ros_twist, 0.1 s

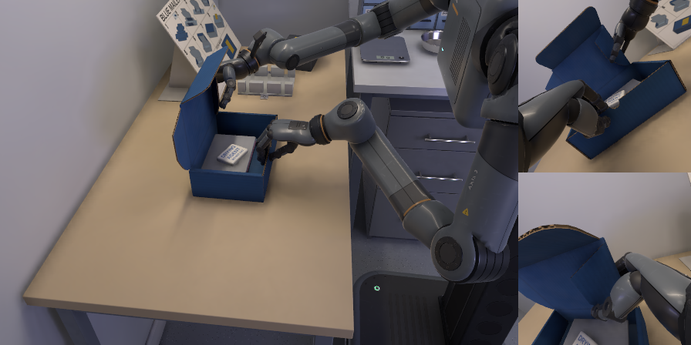R 645 -78 139, 12 86 -49, 99 -12 3, 31, tips 16 11 123, 25 59 125, 6 58 125, -14 59 121. L 478 28 66, 44 -3 -90, -90 5 -44, 0, tips 16 -43 121, 24 -56 125, 6 -55 125, -13 -55 121. Base. Camera 348 865 699, 14 -76 -63, -99 -16 -3

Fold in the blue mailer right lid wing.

right_twist: {linear: {x: -0.005, y: 0.001, z: 0.004}, angular: {x: 0.04, y: -0.03, z: -0.05}}
right_gripper: {position: 0.029}
right_thumb: {thumb_x: 0.000, thumb_y: 0.000, thumb_z: 0.000}
right_index: {index_x: -0.001, index_y: -0.012, index_z: 0.000}
right_middle: {middle_x: 0.000, middle_y: 0.000, middle_z: 0.000}
right_ring: {ring_x: 0.000, ring_y: 0.000, ring_z: 0.000}
left_twist: {linear: {x: 0.000, y: 0.000, z: 0.000}, angular: {x: 0.00, y: 0.00, z: 0.00}}
left_gripper: {position: 0.000}
left_thumb: {thumb_x: 0.000, thumb_y: 0.000, thumb_z: 0.000}
left_index: {index_x: 0.000, index_y: 0.000, index_z: 0.000}
left_middle: {middle_x: 0.000, middle_y: 0.000, middle_z: 0.000}
left_ring: {ring_x: 0.000, ring_y: 0.000, ring_z: 0.000}
cmd_vel: {linear: {x: 0.000, y: 0.000}, angular: {z: 0.00}}
